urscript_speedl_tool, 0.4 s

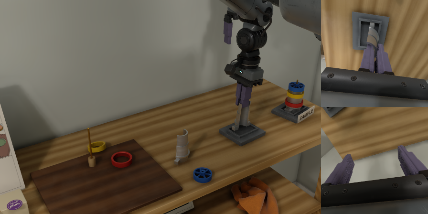R 267 479 1357, 0 100 0, -91 0 -41, 94. L 249 621 1155, -6 100 -3, -54 0 84, 9. Base. Camera 1549, -1 48 88, 100 1 0

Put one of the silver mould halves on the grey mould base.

speedl(in_tool([0.000, 0.000, 0.000, 0.00, 0.00, 0.00]), a=5) # right
rq_move(0) # right
speedl(in_tool([-0.004, 0.002, 0.013, 0.01, -0.03, 0.00]), a=5) # left
rq_move(255) # left
set_base([0.000, 0.000, 0.000])
